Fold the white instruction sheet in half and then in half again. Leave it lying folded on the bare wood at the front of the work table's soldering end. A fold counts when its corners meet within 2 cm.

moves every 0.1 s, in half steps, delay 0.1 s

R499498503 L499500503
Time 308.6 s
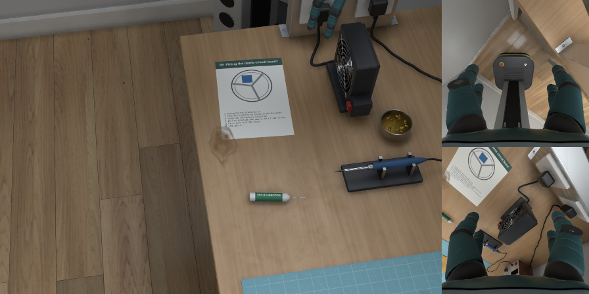C557 R554723481500600500559500581112t519434631i519566631m481566631r481434631e481665503 L606751555500600500441500419112t519566631i519434631m481434631r481566631e588700629

R488506500500494500500
R467516496502482499500
R448528491502472499500 L499498503
R436534489501468497500
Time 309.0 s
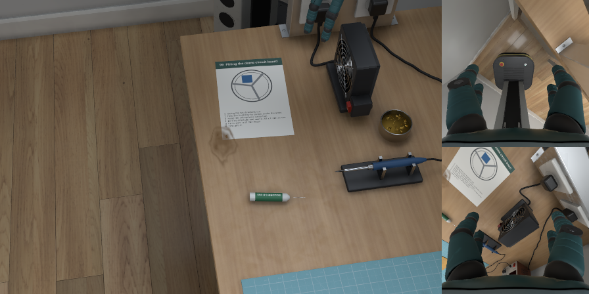C557 R552725480500600501556499583112t519434631i519566631m481566631r481434631e479664503 L606751555500600500441500419112t519566631i519434631m481434631r481566631e588700629

R432542487499468498500
R429550481498468501500
R429556477498468501500
R429560477498468501500t500501500i500499500m500499500r500501500
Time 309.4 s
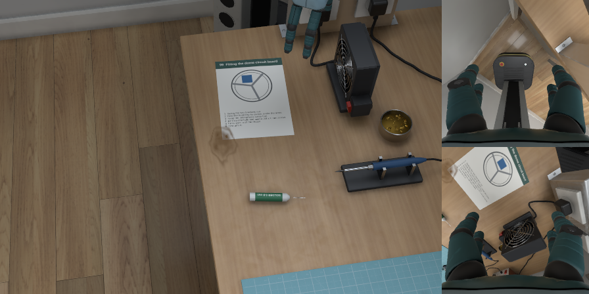C557 R539733477501600501536498593112t519434631i519566631m481566631r481434631e472661508 L606751555500600500441500419112t519566631i519434631m481434631r481566631e588700629

R430560476498468501500t500503501i500495502m500495502r500505502
R430560476497466502500t500512504i500482505m500482505r500518505
R433556477497466502500t500504500i500496500m500496500r500504500
R436554477498468501500
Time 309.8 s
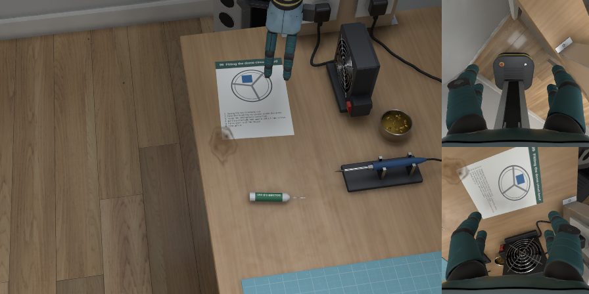C557 R526744472501600501516499599101t519441633i519557634m481557634r481443634e469661512 L606751555500600500441500419112t519566631i519434631m481434631r481566631e588700629

R441550479498468501500t500498498i500504497m500504497r500496497
R447546480498468501500t500501499i500500498m500501498r500499498
R460532487496474500500t500501500i500499500m500499500r500501500
R478516494t500511502i500484503m500483503r500517503
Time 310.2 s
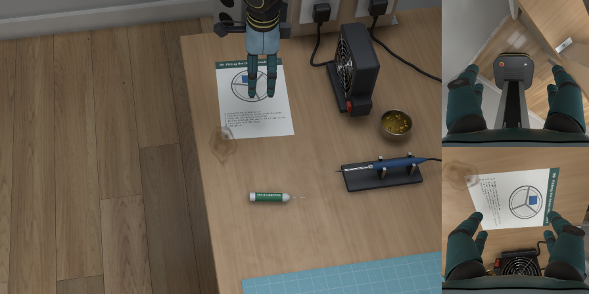C557 R516754467500600501496499600102t519441632i519559632m481559632r481441632e468661513 L606751555500600500441500419112t519566631i519434631m481434631r481566631e588700629

R491504501t500501500i500499500m500499500r500501500
Rt500509502i500484502m500485502r500515502
Rt500497498i500504498m500505498r500495498
Rt500507500i500490500m500490500r500510500
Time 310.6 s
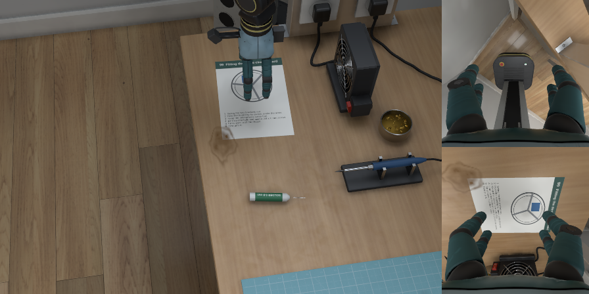C557 R514755467500600500492501600086t519447633i519549633m481550633r481450633e467661513 L606751555500600500441500419112t519566631i519434631m481434631r481566631e588700629

Rt500495498i500509498m500509498r500491498
Ri500508498m500507498r500493498
R500496504
hold
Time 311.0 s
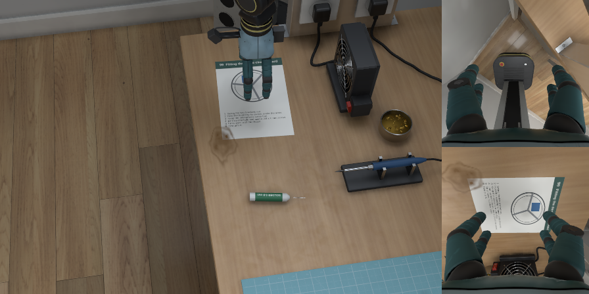C557 R514755467500600499492501600094t519444631i519554632m481554632r481446632e467661513 L606751555500600500441500419112t519566631i519434631m481434631r481566631e588700629

hold
hold
R499526503t500502500i500499500m500499500r500501500
R498554501t500508501i500488502m500488502r500512502
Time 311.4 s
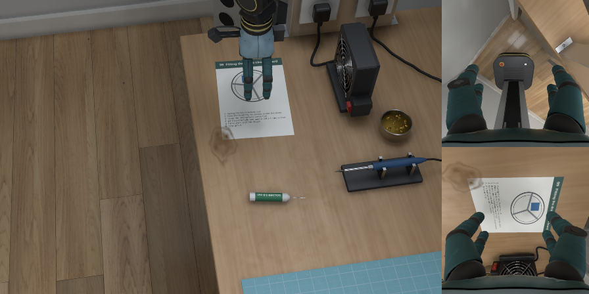C557 R514755467500600499492501600098t519443631i519557631m481557631r481443631e467660514 L606751555500600500441500419112t519566631i519434631m481434631r481566631e588700629

R498570501t500505500i500495500m500495500r500505500
R498568501500500500500t500505500i500496500m500496500r500504500
R499554503t500503499i500498499m500498499r500502499
R499542503t500509500i500487500m500488500r500512500
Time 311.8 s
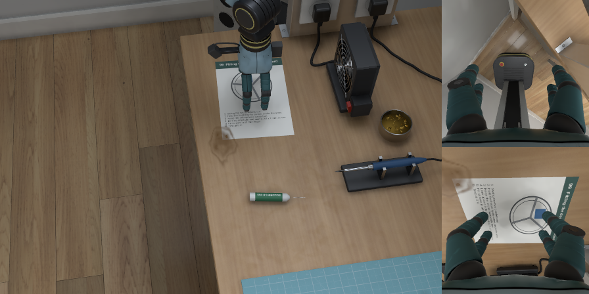C557 R514767467500600500492500600085t519450631i519551632m481551632r481449632e471667513 L606751555500600500441500419112t519566631i519434631m481434631r481566631e588700629

R499528503t500522499i500467497m500467497r500533497
R499520503t500499500i500500499m500500499r500500499
Rt500493500
R499504503t500488500i500517500m500517500r500483500
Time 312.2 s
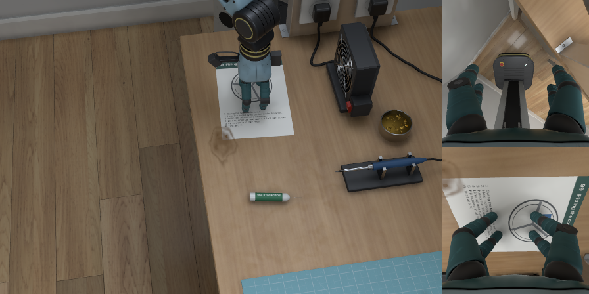C557 R514772467500600500493500600057t519461631i519534631m481534631r481466631e474671514 L606751555500600500441500419112t519566631i519434631m481434631r481566631e588700629

R499502503t500494500i500513500m500512500r500489500
Rt500495500i500509500r500496500
Ri500508500
Rm500503500
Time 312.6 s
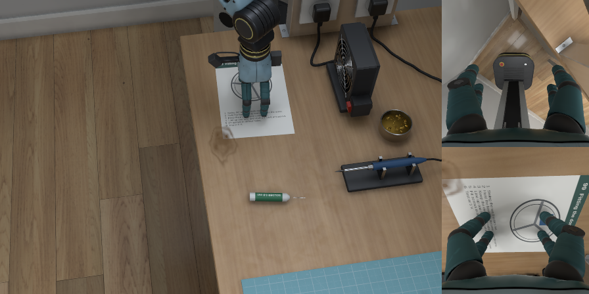C557 R514772467500600500492500600079t519452631i519547631m481549631r481452631e475671514 L606751555500600500441500419112t519566631i519434631m481434631r481566631e588700629

Rt500497499i500507499m500501500
R499500503t500504500i500498500m500495500r500506500
Rt500511500i500490500m500489500r500512500
Rt500512500i500488500m500488500r500512500
Rt500512500i500488500m500488500r500512500
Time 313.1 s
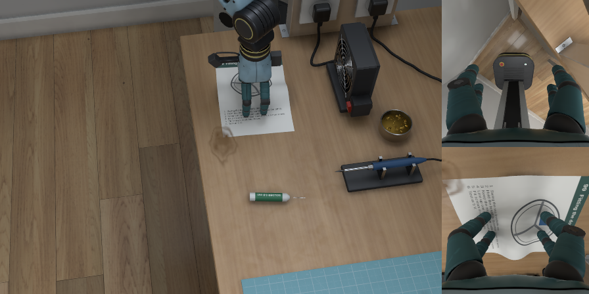C557 R514772467500600500492500600073t519456631i519545631m481545631r481458631e475671514 L606751555500600500441500419112t519566631i519434631m481434631r481566631e588700629

Rt500512500i500488500m500488500r500511500
R499500503t500505500i500489500m500488500r500505500
Rt500505500i500495500m500495500r500505500
Rt500504500i500495500m500495500r500503500
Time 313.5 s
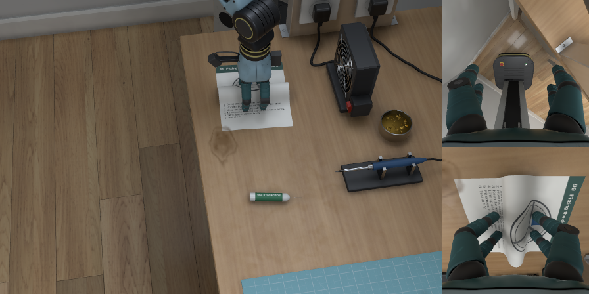C557 R514772467500600500492500600050t519467631i519533631m481533631r481468631e475671514 L606751555500600500441500419112t519566631i519434631m481434631r481566631e588700629

Rt500503499r500504499
Rt500505499i500492499m500492499r500508499
Rt500505499i500492499m500492499r500508499
Rm500492499
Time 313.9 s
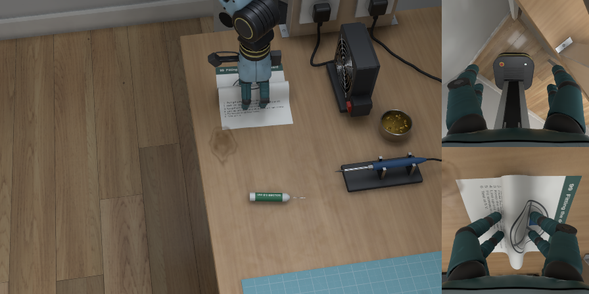C557 R514772467500600500492500600042t519471630i519529631m481529631r481473630e475671514 L606751555500600500441500419112t519566631i519434631m481434631r481566631e588700629

R499496503t500504500i500494499m500494499r500505499
R499494503t500504500i500495499m500495499r500505499
R501490502t500504500i500495500m500496500
R501488502t500504500i500496500m500496500r500504500
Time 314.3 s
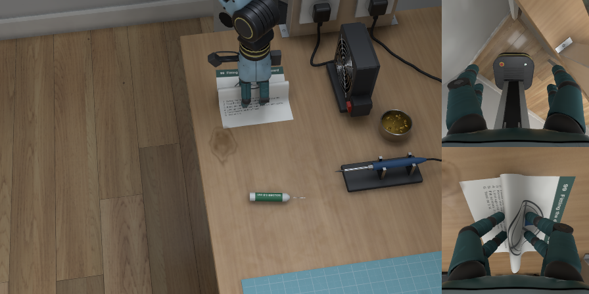C557 R514772467500600500492500600030t519476630i519522630m481522630r481479630e474671514 L606751555500600500441500419112t519566631i519434631m481434631r481566631e588700629

R499486503t500503500i500496500m500496500r500504500
R499486503t500503500m500496500r500504500
R499484503t500503500i500496500m500496500r500504500
R499482503t500503500
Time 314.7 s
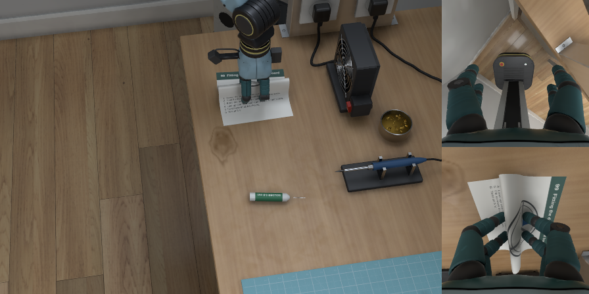C557 R514770467500600500493500600022t519480630i519518630m481518630r481483629e473669514 L606751555500600500441500419112t519566631i519434631m481434631r481566631e588700629

R499478503t500503499i500496499m500497499r500503499
R501476502t500503499m500497499r500503499
R499476503i500497499m500497499
R501472502t500502500r500502500
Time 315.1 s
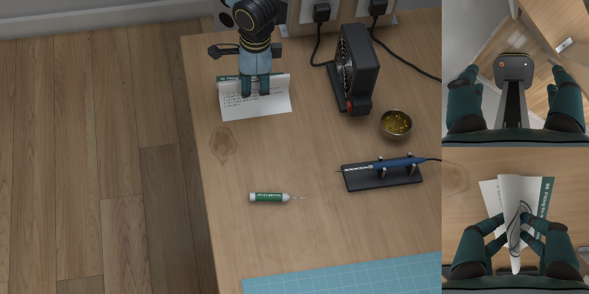C557 R514767467500600500492500600016t519483630i519515629m481515629r481486629e472667513 L606751555500600500441500419112t519566631i519434631m481434631r481566631e588700629

R499470503
R499464503r500502500
R499462503t500501500i500499500m500498500
R499460503t500501500i500498500
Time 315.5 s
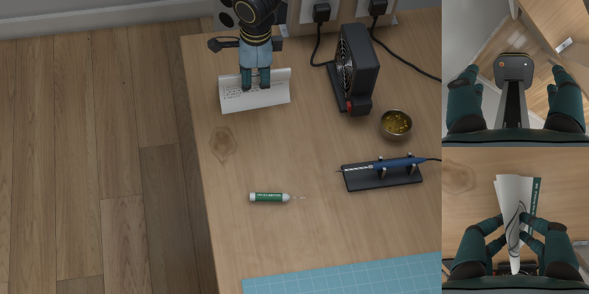C557 R514761467500600500492500600012t519485629i519513629m481514629r481488629e470663513 L606751555500600500441500419112t519566631i519434631m481434631r481566631e588700629

R501462502r500501500
R501474502t500501500r500501500
R499486503t500501500i500499500m500499500
Rr500501500
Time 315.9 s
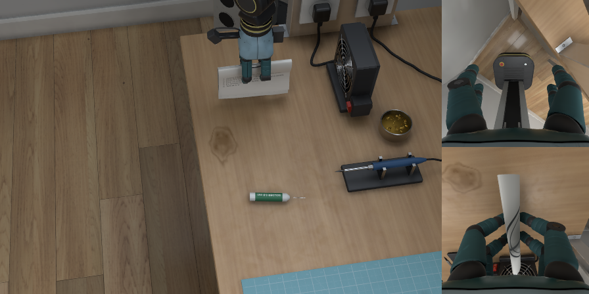C557 R514755467500600500493500600009t519486629i519512629m481512629r481489629e468659512 L606751555500600500441500419112t519566631i519434631m481434631r481566631e588700629

Rt500501500i500499500m500499500r500501500
Rt500501500m500499500r500502500
R499498503503498501500t500504499i500495498m500494498r500506498
R499500514514500501500t500513495i500481491m500481491r500519491
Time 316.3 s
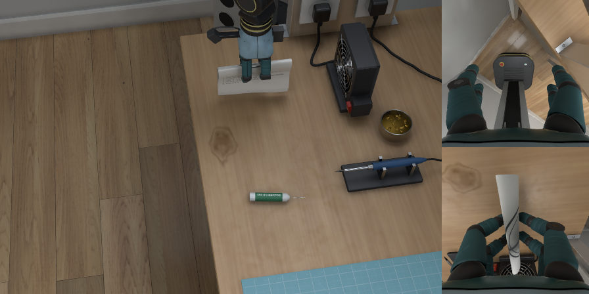C557 R514755467500600500492500600008t519487629i519511629m481511629r481490629e467659512 L606751555500600500441500419112t519566631i519434631m481434631r481566631e588700629

R499502526529500502500t500523488i500468479m500468479r500531479
R498504536539500503500t500524485i500467475m500464473r500535473
R498504536541500504500
R498504536541500504500
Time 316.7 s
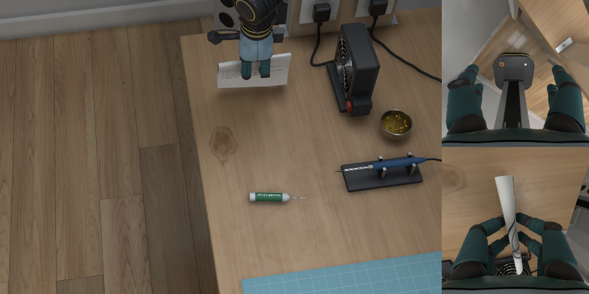C557 R514756472499599517492483598000t519491628i519506627m481508628r481494628e470660510 L606751555500600500441500419112t519566631i519434631m481434631r481566631e588700629

R498506532541500504500t500524485m500465472r500535472
R500512523543500503500
R498520513541500504500
R501530502537500504500i500467475m500464472
